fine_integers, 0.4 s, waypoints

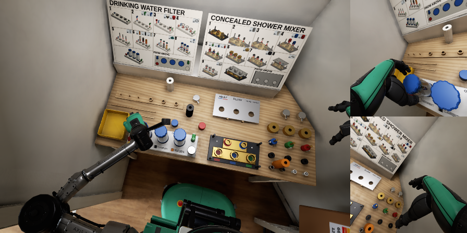R 512 -255 385, 0 0 -100, 100 0 0, 96, tips 15 -12 123, 21 106 124, 4 106 125, -13 107 122, -28 104 102. L 395 402 178, -1 0 -100, -70 -71 0, 68, tips 15 -5 125, 24 -88 125, 6 -88 126, -10 -40 61, -21 -39 56. Base. Camera 204 191 1023, 30 9 -95, 25 -97 -1
51166,-25516,38543,-22202,-22207,25,9600,1497,-1195,12309,2110,10564,12424,396,10618,12530,-1254,10668,12163,-2815,10436,10223,39465,40230,17797,29048,-11900,-70,6779,1517,-490,12451,2375,-8786,12547,617,-8750,12570,-987,-3980,6149,-2110,-3881,5618,0,0,0

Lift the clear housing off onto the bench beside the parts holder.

51200,-25513,38596,-22218,-22216,15,9600,1493,-1193,12310,2112,10562,12425,394,10616,12531,-1256,10666,12164,-2816,10434,10224,39408,40173,17719,21942,-22445,24,6651,1530,-498,12454,2375,-8758,12548,620,-8711,12569,-984,-3923,6558,-2124,-3888,5859,2,-7,-8
